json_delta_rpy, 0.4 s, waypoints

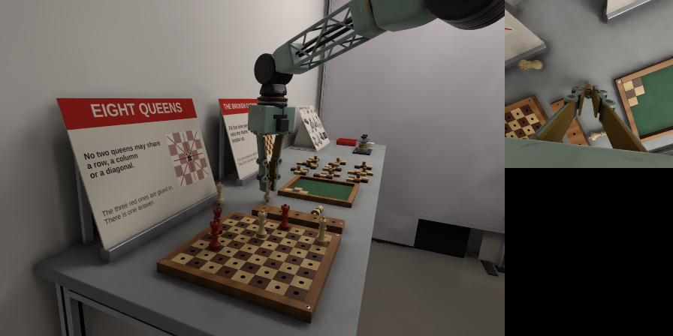R 1035 -454 910, 0 0 -100, -50 -87 0, 18. Camera 716 395 1181, 39 -89 -24, -91 -41 4

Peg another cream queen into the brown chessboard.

{"arm": {"position": {"x": -8.4, "y": 14.2, "z": 35.7}, "rotation": {"roll": 0.0, "pitch": -0.1, "yaw": 0.0}, "grip": 0.00}}
